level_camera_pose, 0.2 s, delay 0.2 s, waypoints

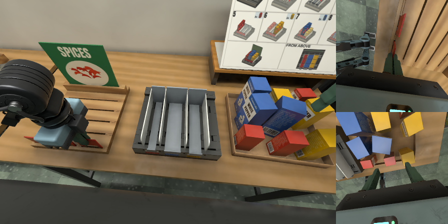R 364 241 186, 0 100 0, 100 0 -9, 70. L -240 380 172, 0 100 0, 9 0 100, 2. Base. Camera 1273, 0 81 58, 100 0 0
R591560297500600500600500491070 L440595293500600500509500600002 B500500500

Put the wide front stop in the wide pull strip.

L444581293500600500509500600000
